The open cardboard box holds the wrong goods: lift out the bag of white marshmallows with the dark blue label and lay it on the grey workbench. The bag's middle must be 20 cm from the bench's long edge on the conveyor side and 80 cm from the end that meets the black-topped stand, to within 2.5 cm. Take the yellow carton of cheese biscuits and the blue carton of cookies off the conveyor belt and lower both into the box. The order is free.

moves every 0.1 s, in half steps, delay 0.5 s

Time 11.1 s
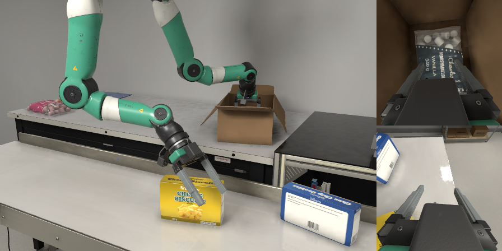C515 R515602459552571453433500425080e425539497 L567599642511588547597501475080e503537595

L495536493496500502500
L494536492496500502500
L494536492495500503490
L494532492495500503490
L494524492496500502490
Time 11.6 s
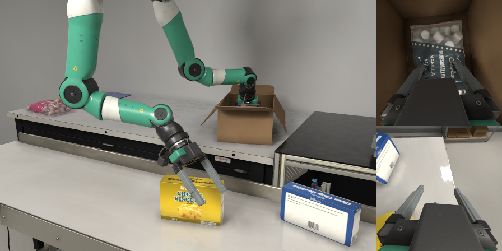C515 R515602459552571453433500425080e425539497 L567604642512589545597500475080e503536596

L492518494497500500490
L492516494497500500490
L494514495496500502490
L494514495496500502490
L494512495497500503490
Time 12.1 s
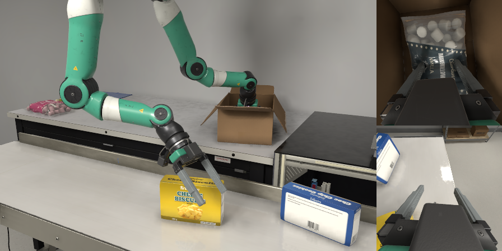C515 R515602460553571453433500425080e425539497 L567608642511589544597500475070e505536596

L494512495499500502490
L494512495499500502490
L494512495497500500490
L494510495497500500490
L494510495499500502490
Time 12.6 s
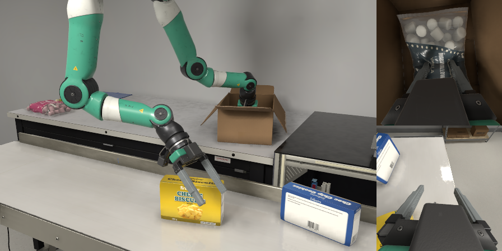C515 R515602460553571453433500425080e425539497 L567609641511590543597500475050e505536596

L494510495499500502490
L495510496497500503490
L495510496497500503490
L495510496497500503490
L494510495499500502490
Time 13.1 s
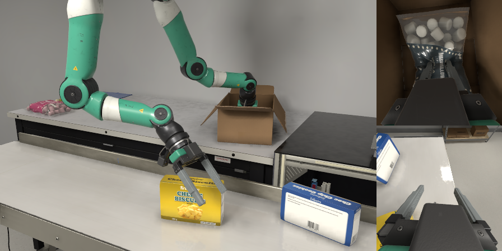C515 R515602460552571453433500425080e425539497 L567609641512589543597499475032e505536596

L493510496497500500490
L493510496497500500492
L493510496499500502493
L493510496497500503494
L491510495
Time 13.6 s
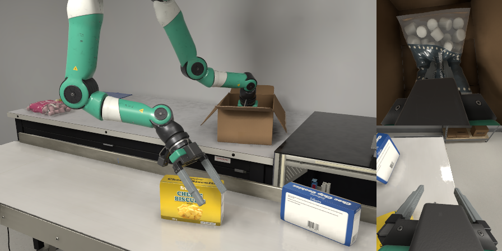C515 R515602459553571453433500425080e425539497 L567609641511589543597500475017e505536596

hold
hold
hold
hold
hold
